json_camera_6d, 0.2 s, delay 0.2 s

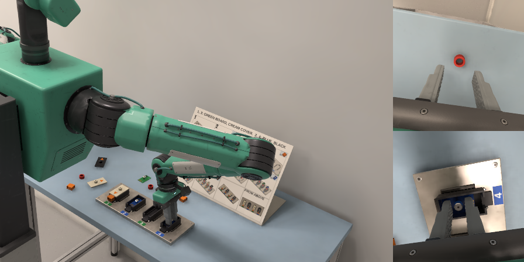R -85 297 1665, 7 91 40, -59 36 -72, 19. L -465 -31 2140, -9 86 50, 60 -36 72, 42. Base. Camera 1126, 8 -87 -49
{"right": {"position": [-0.085, 0.297, 1.665], "rotation": [0.801, 0.190, -0.567, -0.595, 0.356, -0.721], "gripper": 0.019}, "left": {"position": [-0.465, -0.031, 2.140], "rotation": [-0.798, -0.359, 0.485, 0.597, -0.355, 0.719], "gripper": 0.042}, "base": [0.000, 0.000, 0.000]}

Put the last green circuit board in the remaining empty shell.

{"right": {"position": [-0.091, 0.257, 1.665], "rotation": [0.797, 0.210, -0.567, -0.602, 0.354, -0.716], "gripper": 0.019}, "left": {"position": [-0.465, -0.031, 2.140], "rotation": [-0.798, -0.358, 0.485, 0.597, -0.355, 0.719], "gripper": 0.042}, "base": [0.000, 0.000, 0.000]}
